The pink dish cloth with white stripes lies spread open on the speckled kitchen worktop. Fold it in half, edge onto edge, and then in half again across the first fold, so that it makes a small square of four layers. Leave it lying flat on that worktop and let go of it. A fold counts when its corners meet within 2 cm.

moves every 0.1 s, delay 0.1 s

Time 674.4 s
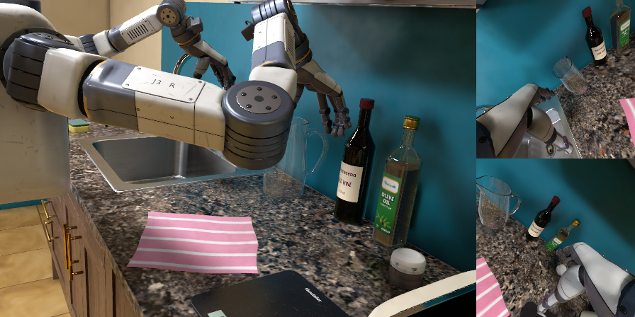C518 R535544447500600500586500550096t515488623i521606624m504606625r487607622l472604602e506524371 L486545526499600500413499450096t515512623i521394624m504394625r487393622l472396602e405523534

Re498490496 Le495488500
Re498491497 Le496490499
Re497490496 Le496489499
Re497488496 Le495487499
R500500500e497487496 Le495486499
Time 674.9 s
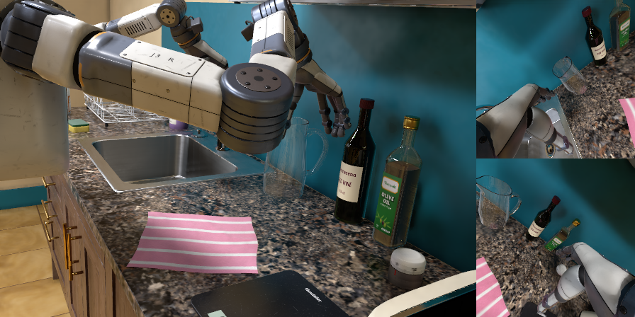C518 R535544447500600500586500550096t515488623i521606624m504606625r487607622l472604602e505518369 L486545526499600500413499450096t515512623i521394624m504394625r487393622l472396602e403516534

Re497487496 Le495486499
Re497487496 L500500500e496486499
R500500500e497489497 Le496487499
Re498491498 Le497490499
Re499493499 Le498493499
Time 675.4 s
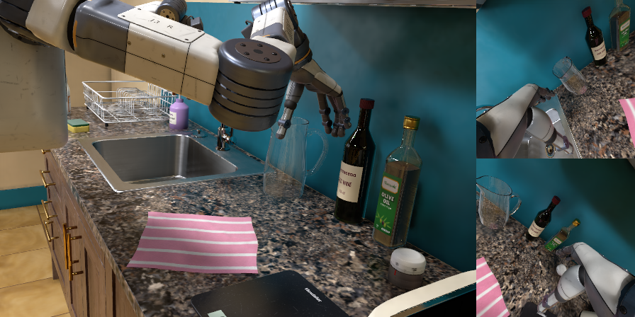C518 R535544447500600500586500550096t515488623i521606624m504606625r487607622l472604602e503512368 L486545526499600500413499450096t515512623i521394624m504394625r487393622l472396602e400509533

L500499500
R500499500e499497500 Le500497500
hold
R500499500
hold
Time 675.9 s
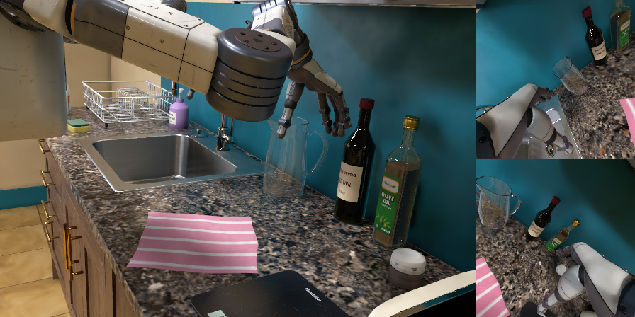C518 R535544447500600500587500550096t515488623i521606624m504606625r487607622l472604602e503511367 L486544526499600500413499450096t515512623i521394624m504394625r487393622l472396602e400508533

L500500500
hold
R498500499t500506501i500494501m500493500r500493500l500495503 L500501498t500494501i500506501m500507500r500507500l500505503
R491504498500502500500t500512501i500488501m500488500r500488500l500491505 L500505492500503500500t500489501i500512501m500512500r500512500l500509505
R481510496500504500500t500512501i500486501m500488500r500488500l500491504 L500510484500506500500t500488501i500514501m500512500r500512500l500509504
R472516494500505500500t500512500i500488500m500488500r500488500l501490504 L500515477500508500500t500487500i500512500m500512500r500512500l501510504
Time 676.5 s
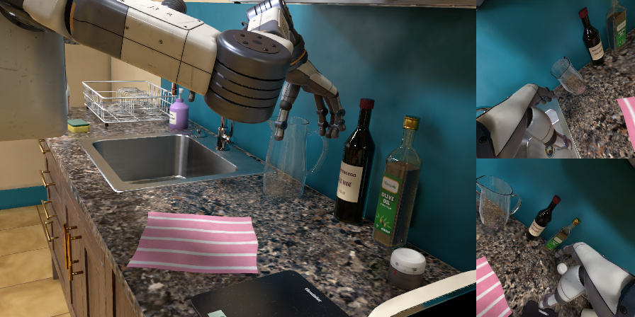C518 R531546446500600501588500548081t515499624i521594626m504596625r488596622l472596607e503512366 L486547522499600500411499454081t515502624i521406626m504405625r488404622l472404607e400509533

R466520493499506500500t500512500i500489500m500488500r500488500l501492503 L500519471500510500500t500488500i500511500m500512500r500512500l501508503
R463523493499506500500t500512500i500489500m500488500r500488500l500484502 L500523469500511500500t500488500i500511500m500512500r500512500l500516502
R461526493500507500500t500512500i500489500m500488500r500488500l500486501 L501526467500511500500t500487500i500511500m500512500r500512500l500514501
R462528493500507500500t500511500i500489500m500488500r500489500l500490499 L501527468500511500500t500489500i500511500m500512500r500512500l500510499
R464530493500507501500t500503500i500498500m500499500r500494500l500498499 L500528469500511500500t500492500i500505500m500505500r500505500l500502499
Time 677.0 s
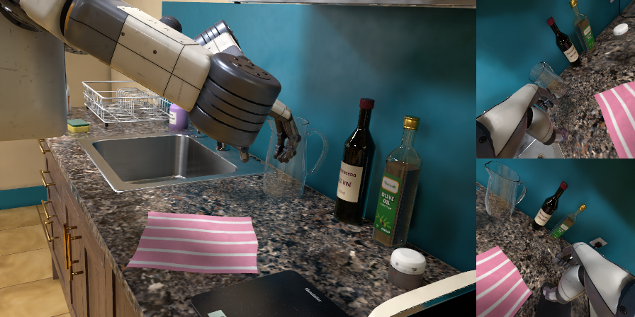C518 R511559443501600500593499537046t515516624i521576626m504577625r488577622l473577609e499519366 L485559506499600500404499472045t515483624i521424626m504423625r488423622l473423609e401516531

R465531493499507501500t501517497i500491498m500496499r500496500l500498500 L500531471499512500500t500498500i500504500m500504500r500504500l500502500
R467532493499507500500t500503500i500498500m500497500e494515508 L500533473499512499500t500502500i500501500m500501500
R471533495500507500500t500505499i500495499m500497499e501505511 L500533476500511499500t500493499i500506499m500504499
R474533496500506501500t499495501i500502501m500498500e509492519 L500533478500511500500t500499500i500501500m500501500
R477537496500507501500e514486529 L500537480500511500500t500490498i500505499m500503499
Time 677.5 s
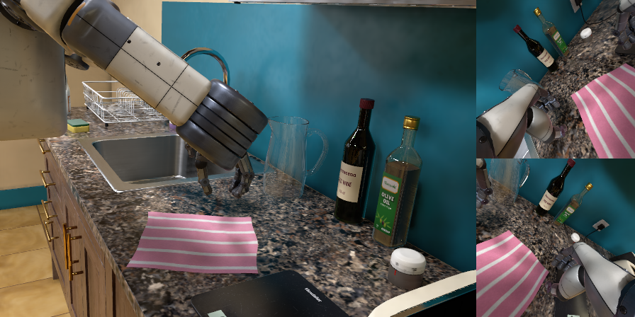C518 R493577440500600500597500525033t515524624i521571625m504573625r488573622l472575609e499524372 L485577491499600500400499494033t515477624i521430625m504428625r488427622l473425609e403524527

R480540496500508500500t500497501e512488535 L501540484500511500500t500502500i500498500m500499500
R485539496499507500500e506495533 L500539488500510500500
R491534497499504500500e502498526 L500533492500507499500t500504501
R495527498500502501500e500499519 L500527495
R498520499e500499513 L500520498
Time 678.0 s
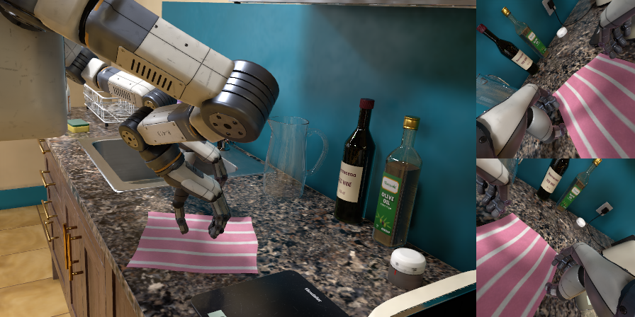C518 R486596439500600500599500515037t515521625i521573626m504572625r488573622l472575609e502521387 L485596485500600500400500509036t515479624i521428625m504427625r488427622l473425609e404531522

R499511499e500499508 L500511500500500500500
R499504500 L500504500
hold
R500500500
hold
R500505497 L500505498
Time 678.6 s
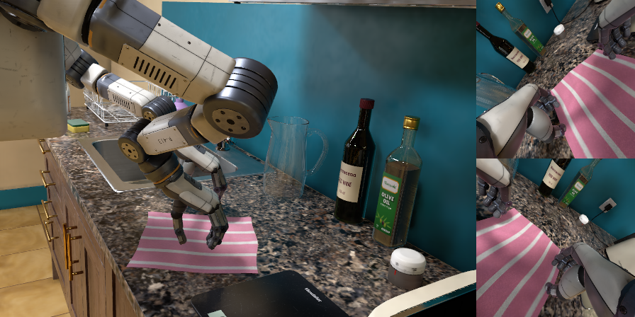C518 R486599439500600500599500515037t515521625i521573626m504572625r488573622l472575609e502521389 L485599485500600500400500509036t515479624i521428625m504427625r488427622l473425609e404532521

R500511495 L500511494
R500515494 L500515492
R500516495 L501516494
R500514497 L500515497
R500512498 L500513498
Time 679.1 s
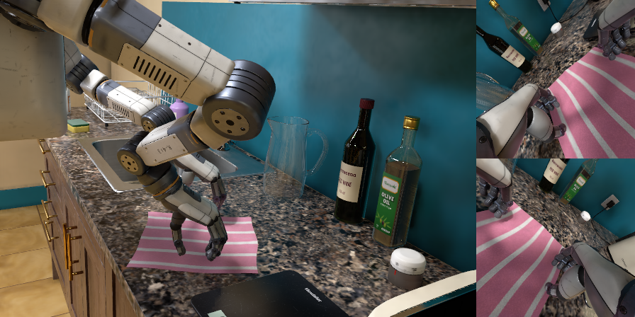C518 R486605437500600500599500515037t515521625i521573626m504572625r488573622l472575609e502522391 L485605483500600500400500509036t515479624i521428625m504427625r488427622l473425609e405536518

R500508500 L500509499
R500506500 L499507500
R500505500 L500505500
R500504500 L500505500
R500505499 L500506500
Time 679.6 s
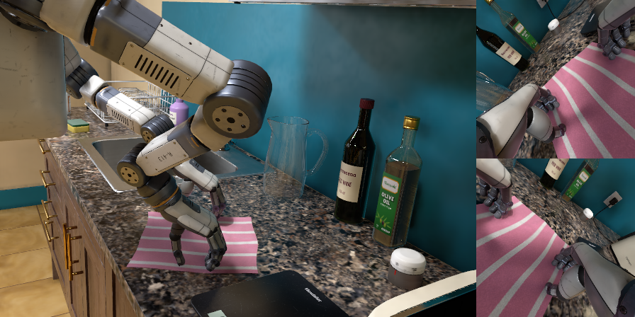C518 R486609436500600500599500515037t515521625i521572626m504572625r488573622l472575609e501522393 L485609482500600500400500509036t515479624i521428625m504427625r488427622l473425609e405538516

hold
R500504499 L499505501
L499504501
R500503499t501501500
hold
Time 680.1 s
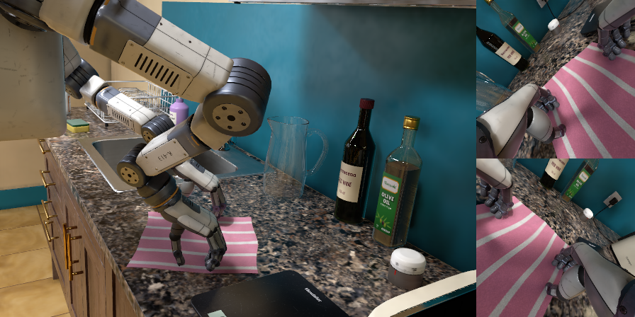C518 R486609436500600500599500515037t515521624i521573626m504572625r488573622l472575609e502522394 L485609482500600500400500509037t515480624i521428625m504427625r488427622l473425609e405538516

Li500499500
Lt501498500
Li500499501
L499504501500500501500
R500504500 L499504501500500502500i500499501
hold
Ri501500500 L499505501i500498500
Lt500501500
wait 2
Rt501506500i500495500m500496501r500495500l500496500e500497508 Lt500496500i500504500m500504500r500505500l500504500
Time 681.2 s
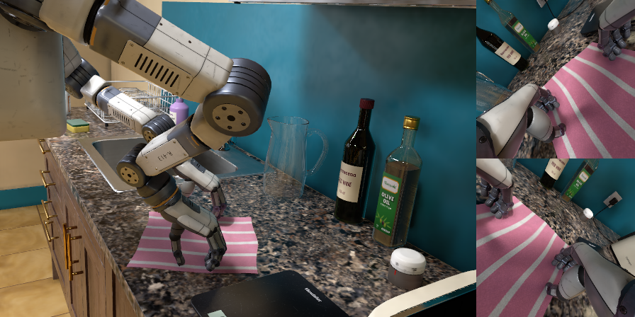C518 R486609437500600500599500515037t515521624i521572625m504572625r488573622l472575609e502522394 L485609482499600500400499509035t515478624i521429625m504427625r488427622l473425609e406538516

Rt500505500
Rt500505500i500495500m500495500r500495500l500495500 Li500504500m500504500r500505500l500505500
Rt500505500i500495500m500495500r500495500l500495500 Lt500496500i500504500m500504500r500505500l500505500
Rt500505500i500495500m500495500r500495500l500495500 Lt500496500i500504500m500504500r500505500l500505500
Rt501506500i500495500m500495500r500495500l500495500 Lt500496500i500504500m500504500r500505500l500505500
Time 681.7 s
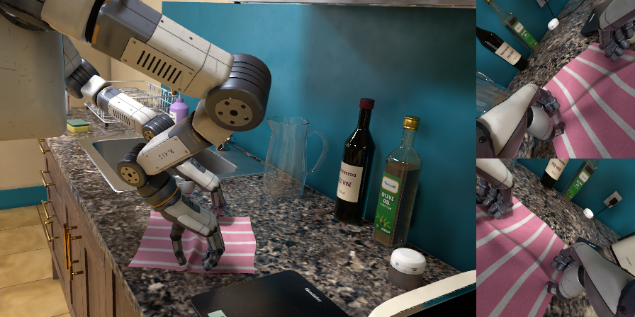C518 R486609437500600500599500516027t514524625i521566625m504566625r488566622l472568609e502521396 L485609482499600500400499509027t515474624i521432625m504433625r488434622l472432609e406538516

Rt501507500i500495500m500495500r500495500l500495500 Lt500496500i500504500m500504500r500505500l500505500
Rt501507500i500495500m500495500r500495500l500494500 Lt500496500i500504500m500504500r500505500l500506500
Rt501502499i500494500m500495500r500495500l500494500 Lt500495500i500504500m500504500r500505500l500506500
R502504499i500494500m500495500r500494500l500494500 Lt500495500i500505500m500504500r500505500l500506500
Ri500494500m500495500r500494500l500494500 Lt500495500m500504500r500505500l500506500
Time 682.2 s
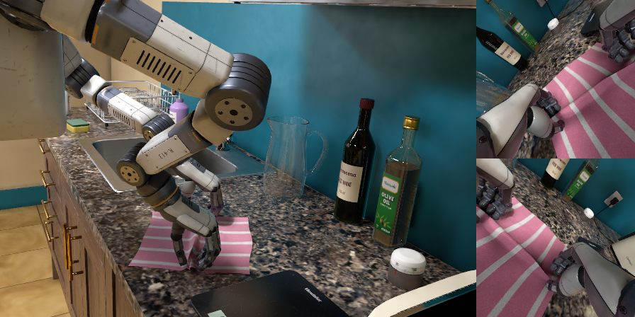C518 R486609437499600500599501516017t514527625i521558626m504558625r488558622l472560609e502520396 L485609482499600500400499509017t515470625i521438625m504439625r488442622l472440609e406538516

Ri500494500m500495500r500494500l500494500 Lt500494499i500505500m500504500r500505500l500506500
Rt500501500i500494500m500495500r500494500l501494500 Lt500493499i500505500m500504500r500505500l500506500
Ri500494499m500495500r500494500l501494500 Lt500493499i500505500m500504500r500506500l501506500
Ri500494498m500495500r500495500 Li500505500m500504500r500506500
Rt500505499i500497499m500499499 Lt500496500i500505500m500504500
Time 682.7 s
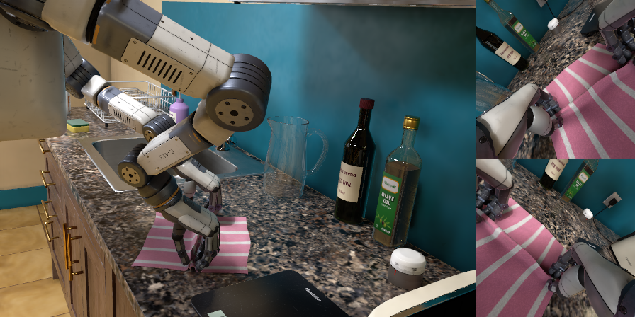C518 R486609437500600501599500515007t515528624i521549625m504550625r487549622l472551610e502521396 L485609482499600500400499509003t515463624i521445625m504445625r487450622l472449610e406538516

Rt502521494i499491496m500497498 Lt500496500i500506499m500504500
Rt504534486i498484492m500493495 Lt500495500i500501499m500505500
Rt505539481i497481490m501491495 Lt500494500m500505500
Rt505537481i497480489m501492496 Lt501495498i500503499m500501499
Rt505538481i497478489m501491496 Lt502479492i499513496m500505497
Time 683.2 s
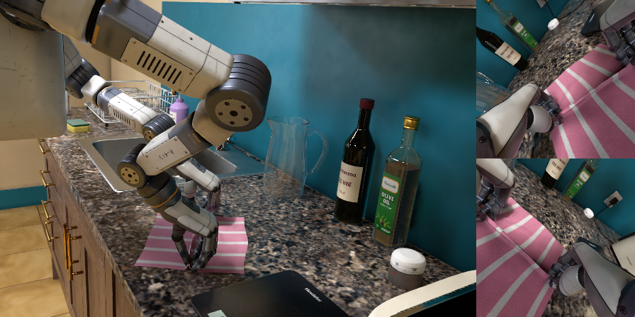C518 R486609437500600500599500516000t515534623i521547625m505547623r487547622l473549610e502521396 L485609482499600500400499509000t515461625i521446625m504450626r488453622l473451610e406538516

Rt505538480i497478488 Lt505465482i498521492m501509495
R501501499t505539480m501490495 L498503501t506459476i497524488m501511494
R501497499t505540479m502490495 L498499501m501511494
R500491499 L498493501t506459476i497524488
R500482500499499502500 L498484500500499500500
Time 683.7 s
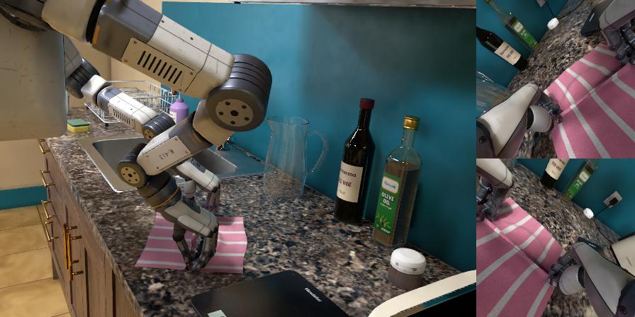C518 R486608436500600500599500515000t515535624i521548625m504546624r487547622l473549610e502520395 L485608482498600500400498509000t515460624i522448626m504450625r488453622l473451610e406537517

R499476500499498505500 L497476500500497500500t506459476
R499471500499496508500 L496471500500496500500m501512494
R499468500499495510500 L494468499500496500500t506459476
R499467500499495510500 L492467498500495500500
R497468500498495510500 L489468497500495500500
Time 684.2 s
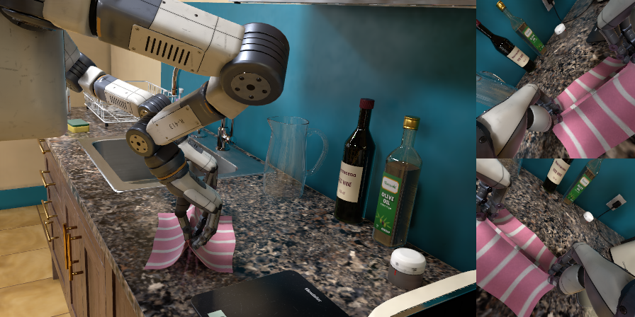C518 R485593436487599498597513521000t515536624i521548625m504545624r487547622l473549610e508505388 L482594482499600500400499503000t515459624i522448626m505450625r488453622l473451610e402533521

R497469499498495510500 L487469497500495499500
R497471499499495510500 L485471497500495500500
R496474499499495509500 L485475496500495500500e495491506
R496479500499496508500 L487479497500496500500
R497485500499497506500 L490485498500497500500
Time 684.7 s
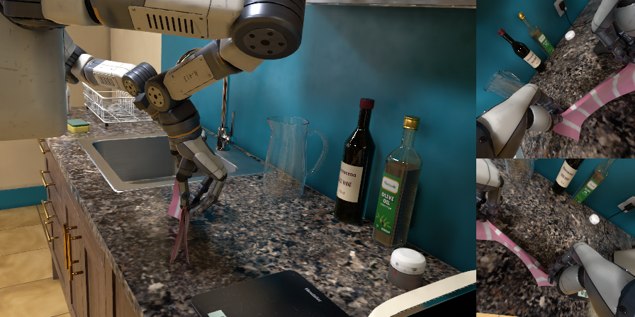C518 R483578435471595494591530529000t515536624i521548625m504545624r487547622l473549610e509492380 L475578480500600500400500493000t515459624i522449626m505450625r488453622l473451610e398529524

R498490500500498504500 L493490498
R499495500500499502500 L496496499
R500499500
hold
hold
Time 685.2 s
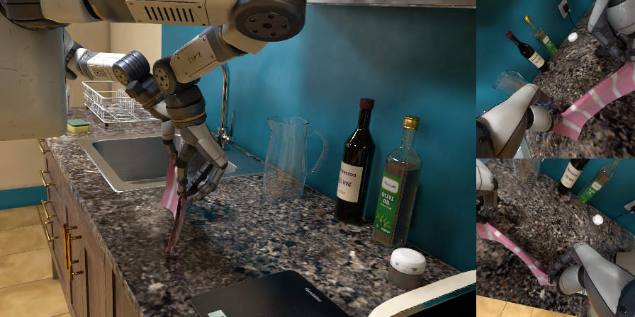C518 R482574435466594493589534531000t515536624i521548625m504545624r487547622l473549610e508490378 L472575480500600500400500491000t515459624i522449626m505450626r488453622l473451610e397528525

hold
hold
R500501499
hold
hold
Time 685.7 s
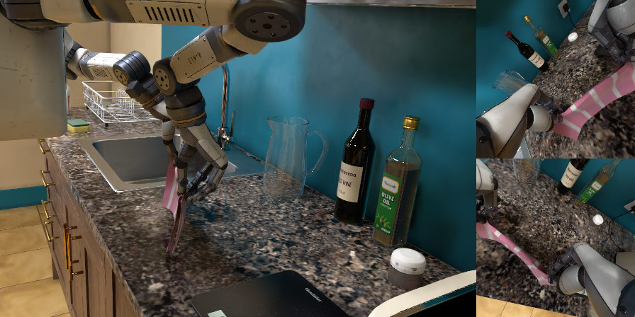C518 R482574435466594493589534531000t515536624i521548625m504545624r487547622l473549610e508490378 L472575480500600500400500491000t515459624i522449626m505450626r488453622l473451610e397528525

hold
hold
hold
hold
hold
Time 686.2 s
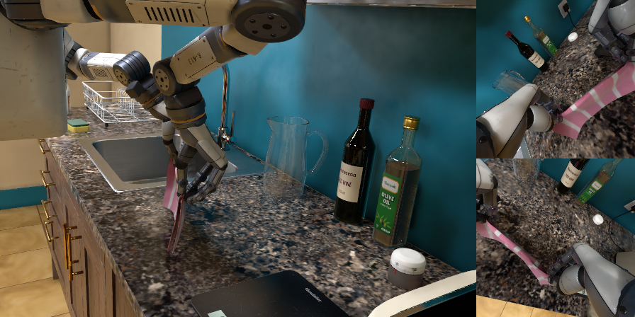C518 R482574435466594493589534531000t515536624i521548625m504545624r487547622l473549610e508490378 L472575480500600500400500491000t515459624i522449626m505450626r488453622l473451610e397528525

hold
hold
hold
hold
hold
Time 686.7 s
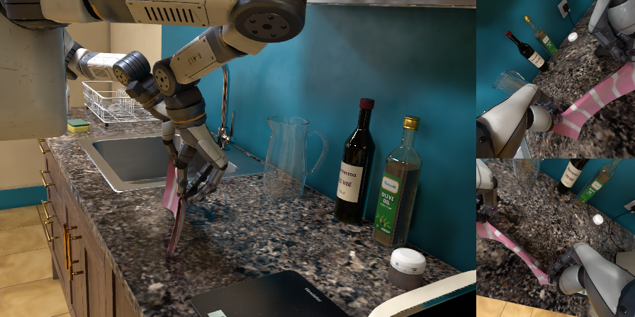C518 R482574435466594493589534531000t515536624i521548625m504545624r487547622l473549610e508490378 L472575480500600500400500491000t515459624i522449626m505450626r488453622l473451610e397528525

hold
hold
hold
hold
hold
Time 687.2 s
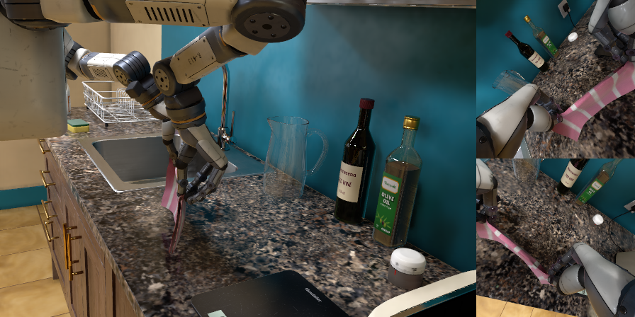C518 R482574435466594493589534531000t515536624i521548625m504545624r487547622l473549610e508490378 L472575480500600500400500491000t515459624i522449626m505450626r488453622l473451610e397528525

hold
hold
hold
hold
hold
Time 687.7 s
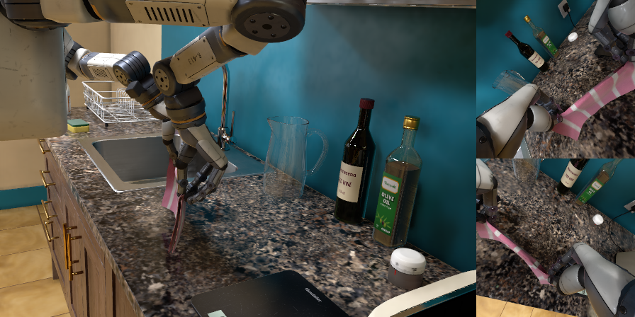C518 R482574435466594493589534531000t515536624i521548625m504545624r487547622l473549610e508490378 L472575480500600500400500491000t515459624i522449626m505450626r488453622l473451610e397528525

hold
hold
hold
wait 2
R501501500 L501500500
R506503501 L507503501500500502500
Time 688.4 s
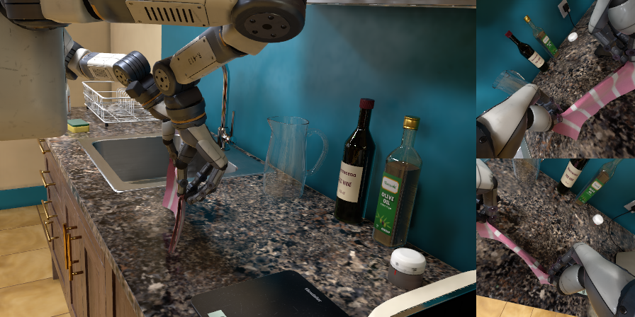C518 R482574435466594493589534531000t515536624i521548625m504545624r487547622l473549610e508490378 L472575480500600500400500491000t515459624i522449626m505450626r488453622l473451610e398528525

R513507503 L513507503499500504500
R519513505499500501500 L519513505498500506500
R522517505 L523517506498500507500
R524520506500500501500e499515496 L525520506498500508500m500513493
R524522506 L525521506498500508500
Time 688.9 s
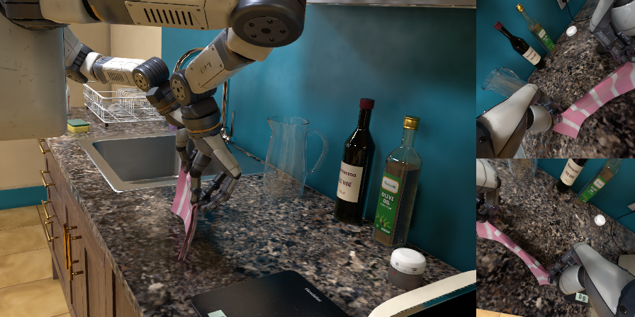C518 R491580437465593492588535531000t515536624i521549625m504545624r487547622l473549610e508494377 L481581482490599498401490491000t515459624i522449626m505450626r488453622l473451610e408531522

R524523505500500501500 L525523506498500508500
R523523505 L524524506498500508500t507459476i496525487
R522524505500501501500 L523524506498500507500
R522525505 L523525506499500507500
R523524506500500501500 L523525507499500508500
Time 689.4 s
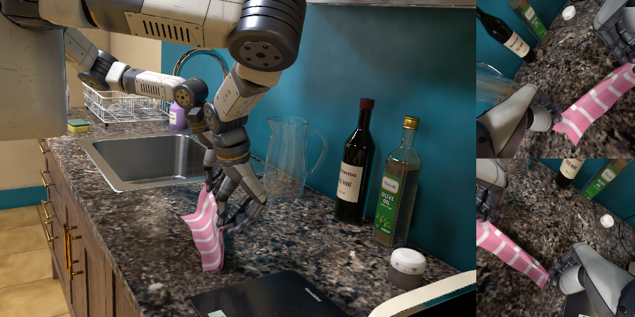C518 R503593440463593492587538531000t515536624i521549625m504545624r487547622l473549610e508500380 L494594484474596494404474492000t514458624i522448626m502450626r488453622l473451610e423533514

R523523506 L524524507498500508500
R521520505 L522521506498499507500
R519518504500500500500e497516505 L519518505499499505500i496526487
R515513503e497514503 L515514505
R511509502 L511510504
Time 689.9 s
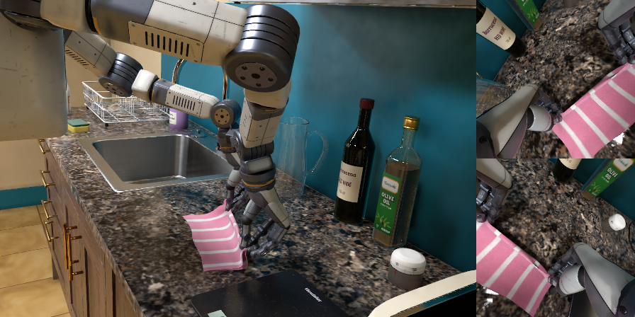C518 R514604442462592492587539531000t515536624i521549625m504545624r487547622l473549610e507508385 L505605487462592492408461493000t514458624i522448626m502450626r488453622l473451610e438532502

R506505502 L506505503501500500500m503513493
hold
L500500500
hold
hold
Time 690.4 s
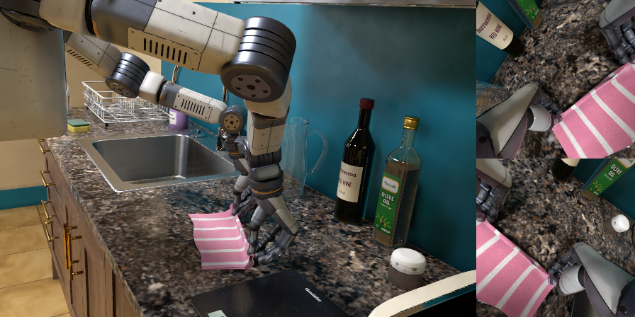C518 R516606443462592492587539531000t515536624i521549625m504545624r487547622l473549610e507508386 L507607487462592492408461493000t514458624i522448626m502450626r488453622l473451610e440532500

hold
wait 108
R500499500500500498500t505538480 L500500500500500498500
R500499499501500496500t503527488i498488494m501500498r499508501l498506501 L500499500501500496500t505472486i498516493m502505496r499494500l498495501
R500499499502500492500t501501498i500510500m500515501r499519501l497517501 L500498501502500492500t502497496i499497498m502490499r499487501l497484501
R501499500503500488500t500482501i500526501m500527503r500527500l499525500 L501498501503500488500t500517500i499484500m501482500r499479500l499476500
